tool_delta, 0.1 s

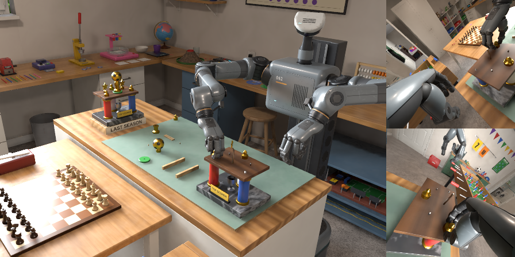R 94 626 1189, 1 100 -2, 38 -3 -93, 17, tips 16 30 123, 25 65 124, 6 62 124, -13 40 64. L 336 547 1021, 0 100 0, 89 0 47, 35, tips 17 -21 123, 26 -72 124, 6 -72 124, -13 -40 66. Base. Camera 799, 1 40 91, 100 -2 0

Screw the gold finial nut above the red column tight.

R500500500500499532484t504528489i499486495m500487494r500500497 L500500500500500500499t500500500i500500501m500499500r500500500 B500500500
